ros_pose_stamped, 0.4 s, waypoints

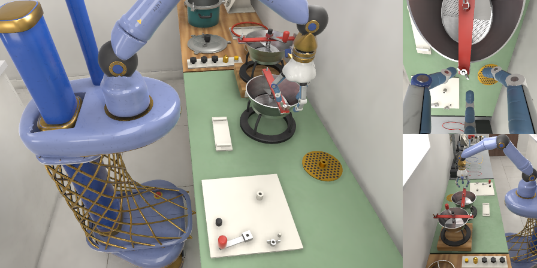R 577 -84 210, 2 1 -100, 90 -44 1, 56, tips 0 -37 147, 31 18 146, -31 18 147. Base. Camera 234 -757 755, 6 71 -70, 100 -9 -1
pose: {position: {x: 0.5769, y: -0.0843, z: 0.2098}, orientation: {x: 0.850, y: 0.527, z: 0.009, w: 0.002}}
gripper: {position: 0.0562}
thumb: {thumb_x: 0.0000, thumb_y: -0.0372, thumb_z: 0.1469}
index: {index_x: 0.0307, index_y: 0.0177, index_z: 0.1463}
middle: {middle_x: -0.0309, middle_y: 0.0179, middle_z: 0.1466}
base: {forward: 0.0000, left: 0.0000, turn_left: 0.000}

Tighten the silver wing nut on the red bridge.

pose: {position: {x: 0.5733, y: -0.0850, z: 0.2096}, orientation: {x: 0.853, y: 0.522, z: 0.008, w: 0.001}}
gripper: {position: 0.0528}
thumb: {thumb_x: 0.0000, thumb_y: -0.0318, thumb_z: 0.1469}
index: {index_x: 0.0282, index_y: 0.0162, index_z: 0.1462}
middle: {middle_x: -0.0285, middle_y: 0.0164, middle_z: 0.1465}
base: {forward: 0.0002, left: 0.0000, turn_left: -0.001}
